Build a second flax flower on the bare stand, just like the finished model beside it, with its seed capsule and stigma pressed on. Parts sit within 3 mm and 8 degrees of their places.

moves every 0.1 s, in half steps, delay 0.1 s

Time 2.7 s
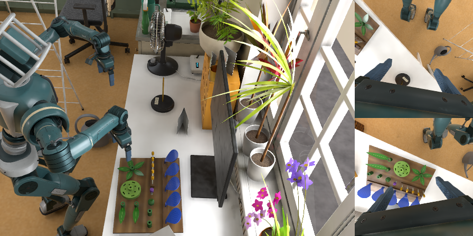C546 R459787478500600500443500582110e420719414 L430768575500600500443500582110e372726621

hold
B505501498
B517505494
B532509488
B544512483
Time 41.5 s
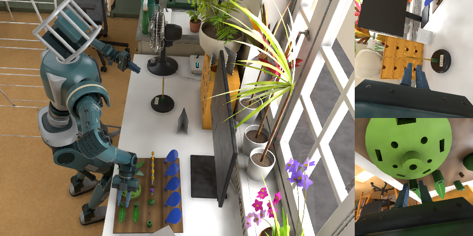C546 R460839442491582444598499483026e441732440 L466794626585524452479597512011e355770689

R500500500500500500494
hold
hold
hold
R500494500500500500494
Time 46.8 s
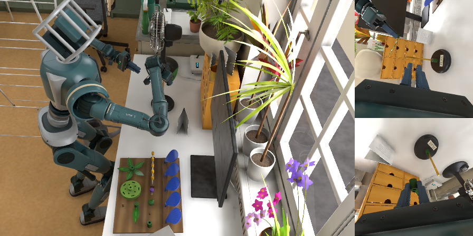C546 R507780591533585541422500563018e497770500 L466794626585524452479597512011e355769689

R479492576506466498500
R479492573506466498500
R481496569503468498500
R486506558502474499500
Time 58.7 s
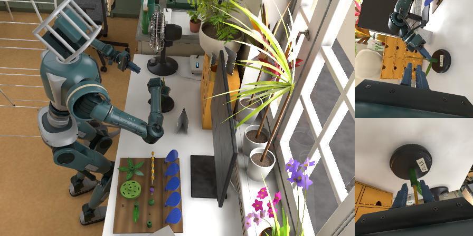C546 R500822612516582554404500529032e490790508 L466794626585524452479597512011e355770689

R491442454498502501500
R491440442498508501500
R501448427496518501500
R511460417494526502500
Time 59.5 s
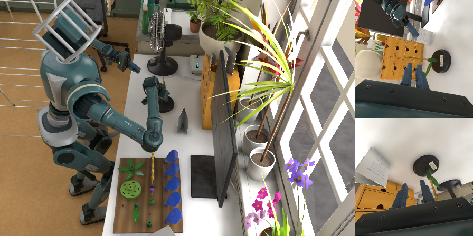C546 R501805584526585545414499552032e490780487 L466794626584524452479597512011e355770689

R525496419494534505500
R523496418495536506500
R522496419496536505500
R523498420495534504500
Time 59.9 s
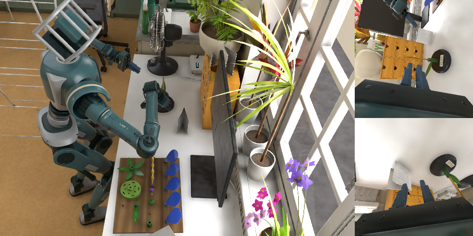C546 R507804564535588532434499575032e486775475 L466794626585524452479597512011e355770689

R521500417495534504500
R517500415496536505500
R513500413498536504500
R510502410498534504500
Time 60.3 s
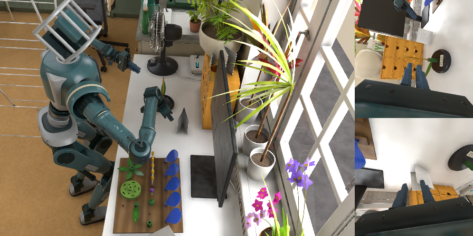C546 R511804545539590520456499590032e479770463 L466794626585524452479597512011e355770689

R508502407498534504500
R505502406498536501500
R498502404498536501500
R493504403500534500500
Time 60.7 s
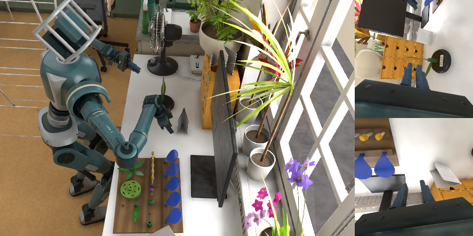C546 R512804525541591508481500598032e468760450 L466794626584524452479597512011e355770689

R489506398500534500500
R486506398499534498500
R485508399500534497500
R484508405500534497500
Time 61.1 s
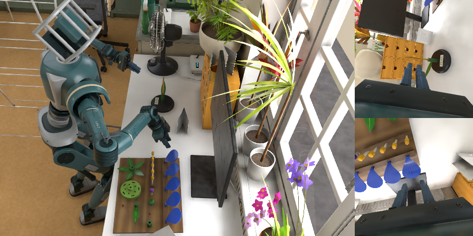C546 R509806502543590497507500600032e451744441 L466794626585524452479597512011e355770689

R483506403499532496500
R477506400498532494500
R473506398496532495500
R476506401496530495500e436464505
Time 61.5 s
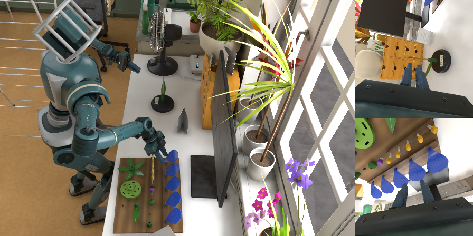C546 R505807480544589486532499595032e435730440 L466794626585524452479597512011e355770689

R477506402498530494500
R474508402498532494500
R473508403496530495500
R473512403495530496500
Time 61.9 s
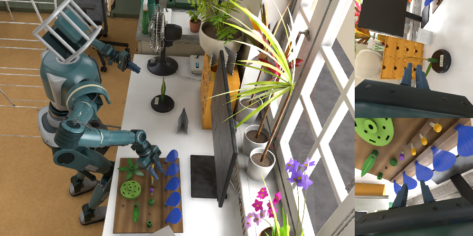C546 R499809459543587474553499585032e422723441 L466794626585524452479597512011e355770689

R473520403495528496500e473500500
R475530406496526495500
R479540416496522495500
R482548426496518498500
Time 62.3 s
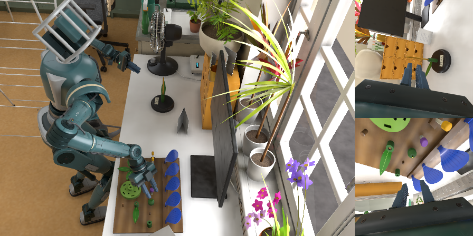C546 R493814438540584463569499572032e415722442 L466794626585524452479597512011e355769689

R485550444496512498500
R488548457498508497500
R489540466499506498500
R494532475498506501500
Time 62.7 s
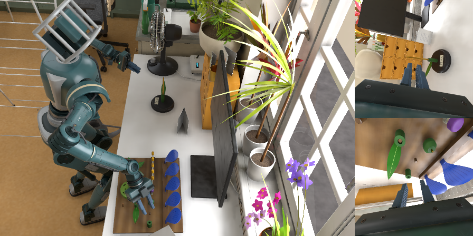C546 R490825426538583458575499566032e417727440 L466794626584524452479597512011e355770689

R497522482498504501500
R497514490499502498500
hold
hold
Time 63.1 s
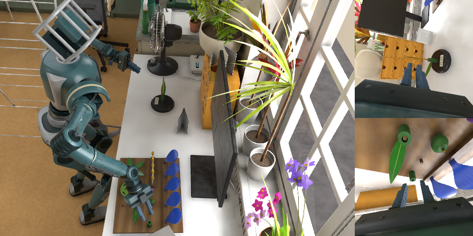C546 R489829423537582457577499564032e418730438 L466794626585524452479597512011e355770689

hold
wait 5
R500504497
R502506496
R504510495
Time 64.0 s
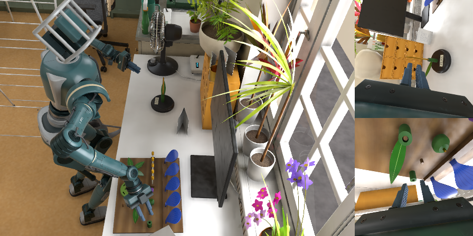C546 R489830422537582457577499564032e418730438 L466794626585524452479597512011e355770689

R505514494
R507520492e508518494
R507522490
R507522490
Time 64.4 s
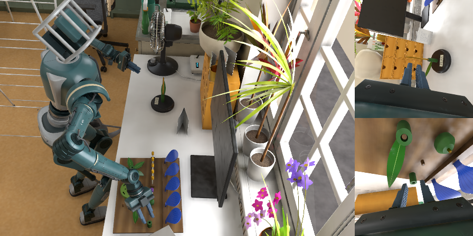C546 R490833421537582457577499564032e420733437 L466794626585524452479597512011e355769689

R507522492
R507520492
R507516492
R504512495
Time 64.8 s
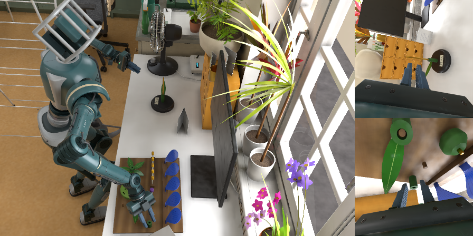C546 R492838419537582457577499564032e423736437 L466794626585524452479597512011e355769689

R500506497
R500502497
hold
hold
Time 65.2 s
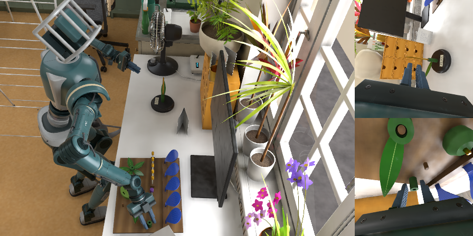C546 R492839418537582457577499564032e424737436 L466794626585524452479597512011e355769689

hold
R500500500500500500494
hold
R500500500500500500494
R500500500500500500494
hold
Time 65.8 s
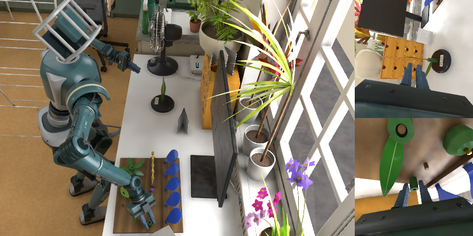C546 R492839418537582457577499564026e425737436 L466794626585524452479597512011e355769689

R500500500500500500494
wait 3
R500500500500500500494
hold
hold
R500494500
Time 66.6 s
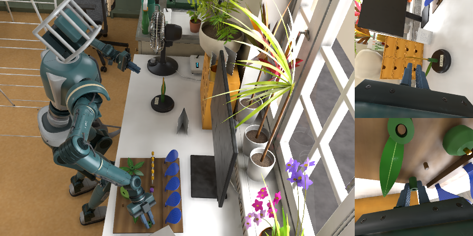C546 R492839418537582457577499564019e425737436 L466794626585524452479597512011e355769689

R500486500
R500476500
R502464499
R500450497
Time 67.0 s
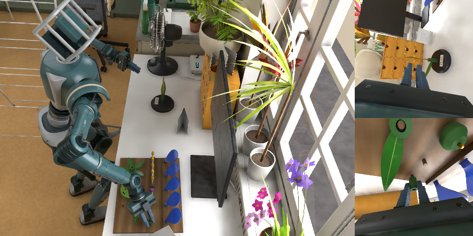C546 R492835418537582457577499564019e423735437 L466794626585524452479597512011e355769689

R500442500e474464512
R502430506500498500500
R505422516500496500500
R510422540500490500500
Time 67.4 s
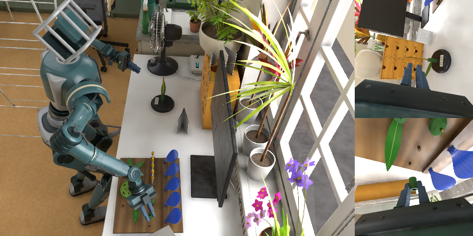C546 R492821419537582457576499565019e418727440 L466794626585524452479597512011e355770689

R517432562501484502500e480462517
R523446580501480502500
R527458592500478500500
R525470594500476500500
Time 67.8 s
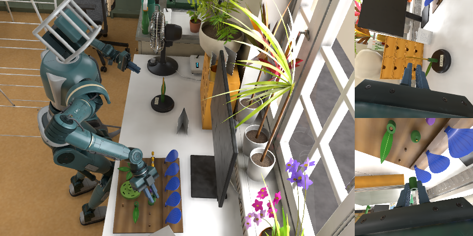C546 R496807434542583462567500574019e415718444 L466794626585524452479597512011e355770689

R521476592501476502500
R519478593503476500500
R519478593500476500500
R522476593500474500500
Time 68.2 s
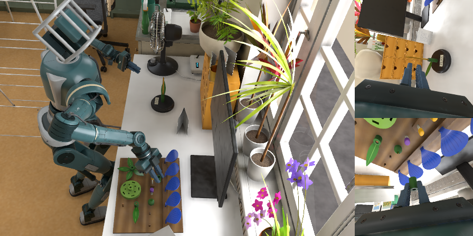C546 R501801454548583471553500585019e417717444 L466794626585524452479597512011e355770689

R524476592501476502500e531516492
R524474592501476502500
R523474590500476500500
R519476593500474500500
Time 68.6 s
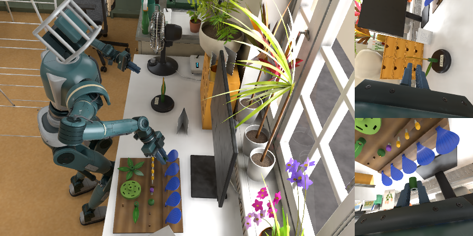C546 R506796474551583480536500593019e424719443 L466794626585524452479597512011e355770689

R516478595503474500500
R513482595503474500500
R512482596500474500500
R511482599500474500500
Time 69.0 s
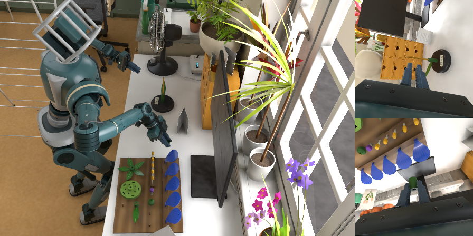C546 R510791495554584491517500598019e436726441 L466794626585524452479597512011e355770689

R513482600500474500500
R509484593500478500500
R507488582502482499500e600650543
R504490582502480499500e591630565
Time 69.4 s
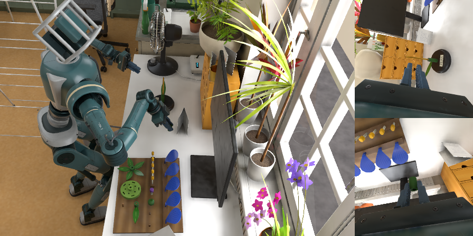C546 R512787516554584501500499600019e458748444 L466794626585524452479597512011e355770689

R503488590499476498500
R502488596499474498500e579566589
R497488602500472500500e569526583
R492488603500472500500e561494574
